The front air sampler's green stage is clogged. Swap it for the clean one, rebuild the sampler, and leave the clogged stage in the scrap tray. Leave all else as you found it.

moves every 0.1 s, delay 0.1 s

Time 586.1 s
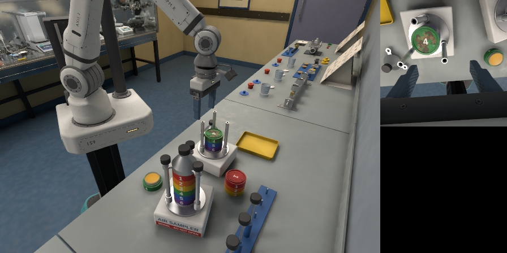C534 R518595413499600499443499418081e445480429

R521514511
R509513504
R502508501
hold
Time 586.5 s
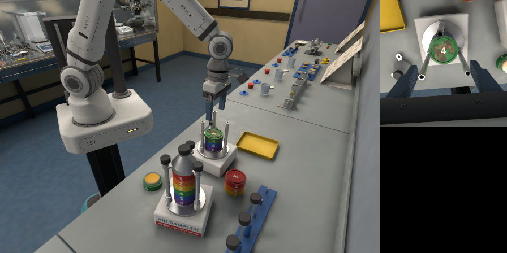C534 R523600416500600500442500418081e452483429

hold
hold
R499510499
R499521500
R499531500
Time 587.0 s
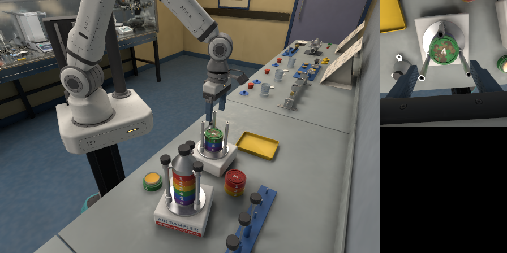C534 R523602416500600500443500418081e454485429

R500533500
R500535500
R500534500
R500528500
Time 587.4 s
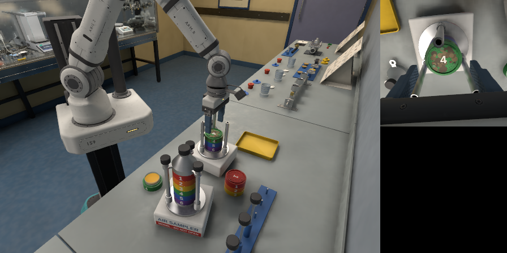C534 R523616416500600500443500418081e462490427

R500520500
R500510500
hold
hold
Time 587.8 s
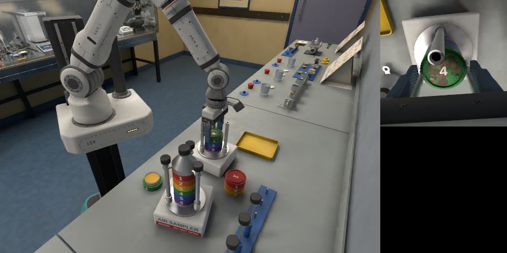C534 R523623416500600500443500418081e465492427

hold
hold
R500500500500500500484
hold
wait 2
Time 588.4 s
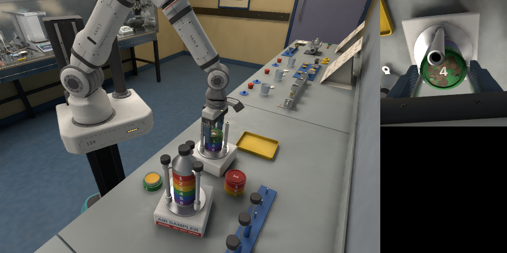C534 R523623416500600500443500418074e465492427

hold
hold
R500498500500500500494
R500488500
R500476500
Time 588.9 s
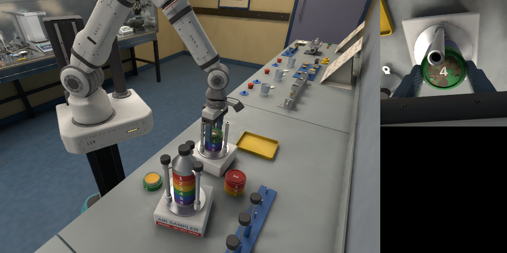C534 R523622416500600500443500418069e464492427

R499465500
R499460500
R500458500
R501457500
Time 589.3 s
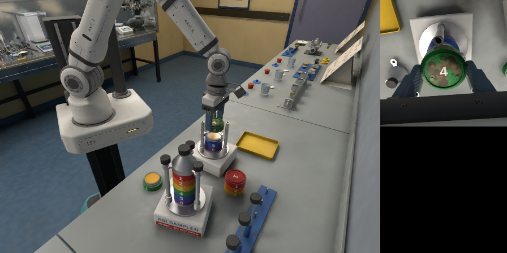C534 R523606416500600500443500418069e455485428

R503452501
R506448503
R513454506
R522468510
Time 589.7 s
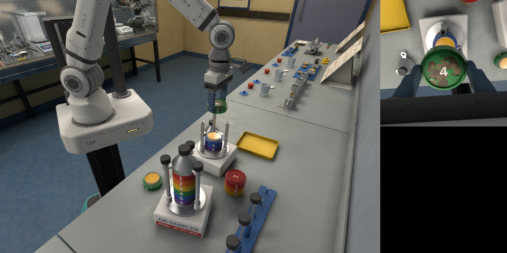C534 R525587417500600500442500418069e447481430

R535494514
R542517517
R544537519
R542546518
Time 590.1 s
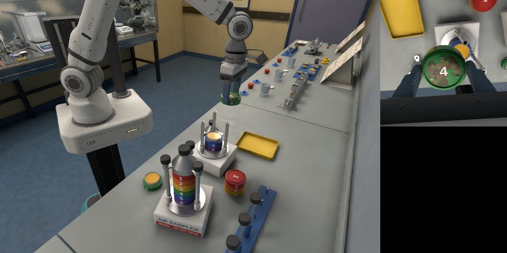C534 R541590423499600500442499418069e460488432

R540551517
R539552516
R538553516
R537553516
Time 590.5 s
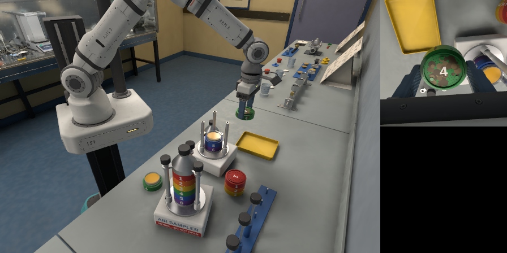C534 R557611430499600500443499418069e478503434

R537553516
R536553515
R530550512
R523544510
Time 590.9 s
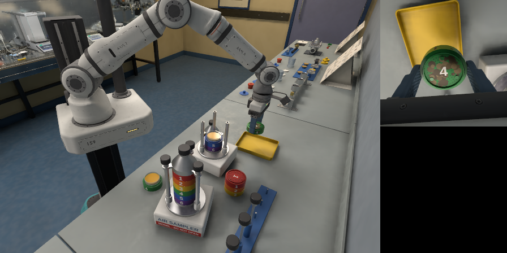C534 R571632435499600500442499418069e493523437

R513533506
R506523502
R501511500
R500504500
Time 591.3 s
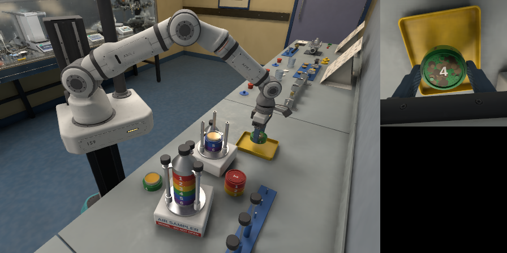C534 R575642437500600500443500418069e497532438

hold
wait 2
R500508499
R500517500
R499519500
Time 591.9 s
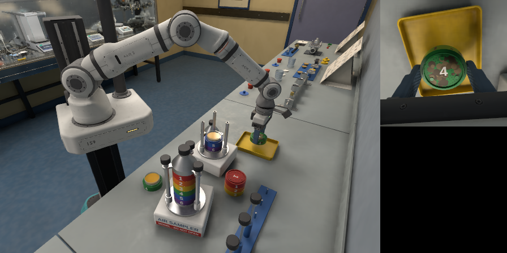C534 R575644437500600500443500418069e498534437

R500515500
R500510500
R500508500
R500504500
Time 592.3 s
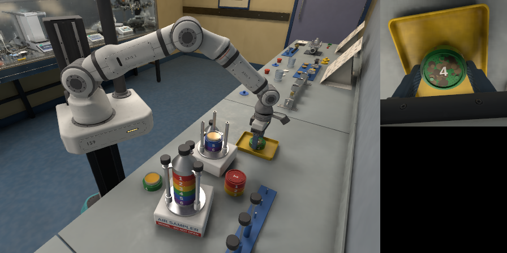C534 R575650437500600500443500418069e499537438

hold
hold
R500500500
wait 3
R500500500500500500514
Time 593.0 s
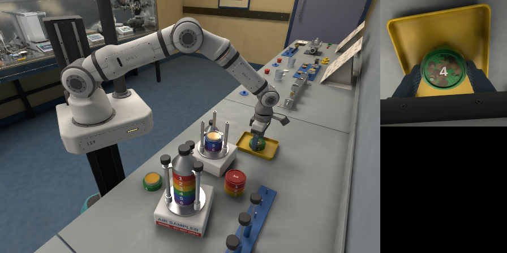C534 R575650437500600500443500418069e499537438

hold
hold
hold
R500495500
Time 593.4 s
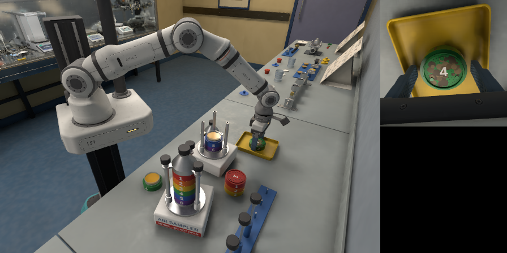C534 R575650437500600500443500418083e499537438

R500485500
R499470500500501500500
R499453500500502500500
R500440500500503500500
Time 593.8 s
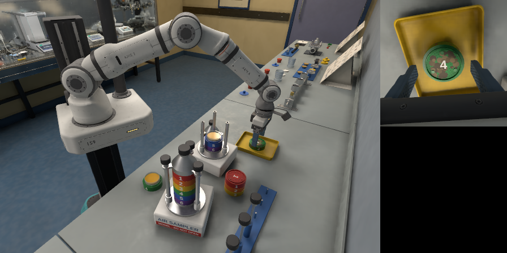C534 R575640437500600500441500419083e497530437

R500435500500504500500
R500434500500504500500
R499434500500504500500
R493436497500504500500
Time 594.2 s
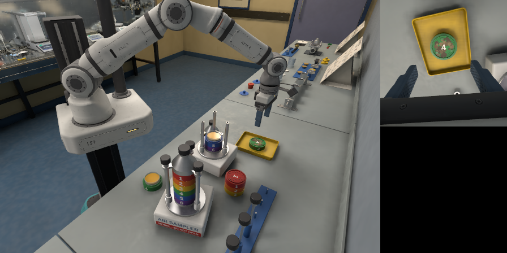C534 R575613437501600500437500422083e489517437

R482442491500505501500
R469452484500505501500
R455469478500505500500
R446486474500504500500
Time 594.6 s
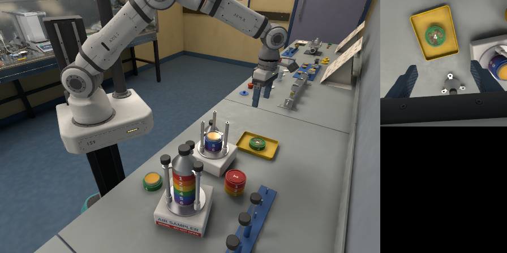C534 R563594431501600500432500427083e476501435

R441498471500504501500
R441503470500504501500
R441505471500504501500
R440505471500504500500
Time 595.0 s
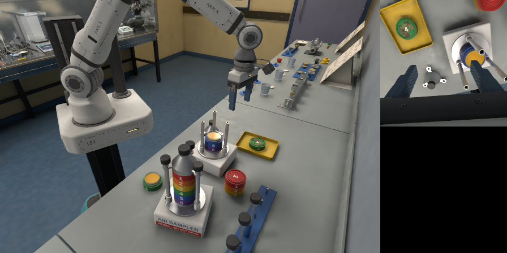C534 R539594420500600500428500431083e460488430

R440505471500504500500
R440505470500504501500
R441504470500504501500
R442504471500504501500
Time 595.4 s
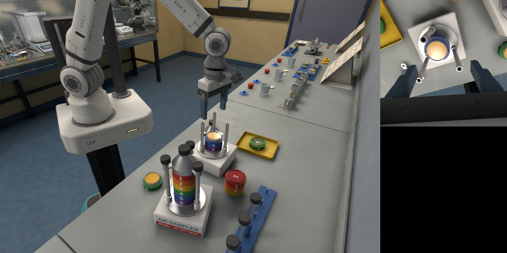C534 R515596408501600501424501435083e444480427

R441505471499504501500
R441505471499503501500
R441505470499503500500
R442507470500504500500
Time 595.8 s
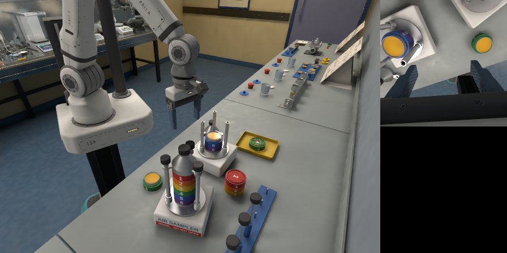C534 R491598397501600500421501439083e430475426

R443513471500505501500
R449525474500505501500
R460540480499504501500
R473553486499504501500
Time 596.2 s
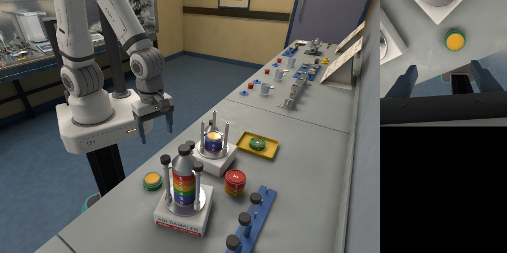C534 R470608387501600501417501444083e426475421

R486562492499504501500
R495563496499504501500
R499556499499504500500
R500545500
